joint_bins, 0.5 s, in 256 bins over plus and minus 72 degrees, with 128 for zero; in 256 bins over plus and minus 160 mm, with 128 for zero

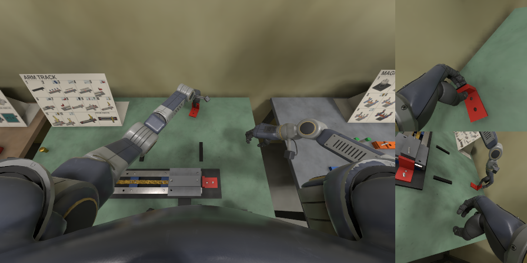R joints 88 76 -121 103 102 -38 -58, 362 -270 132, 0 0 -100, 50 87 0, 32, tips 15 23 125, 24 70 126, 7 70 125, -10 40 66, -21 39 60. L joints -8 49 -34 31 18 -39 12, 664 9 47, 0 0 -100, -95 30 0, 13, tips 15 -32 125, 25 -59 126, 6 -60 125, -10 -40 62, -21 -40 56. Torso joints 753. Base. Head 0 62. Camera 98 -2 745, 47 0 -88, 0 -100 0

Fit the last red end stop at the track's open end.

128 128 128 128 128 128 128 85 128 128 128 128 128 128 128 128 128 128 128 128 128 128 128 131 127 128 139 126 118 129 1 128 128 128 128 128 128 128 128 128 128 127 125 127 128 126 128 128 128 128 128 128
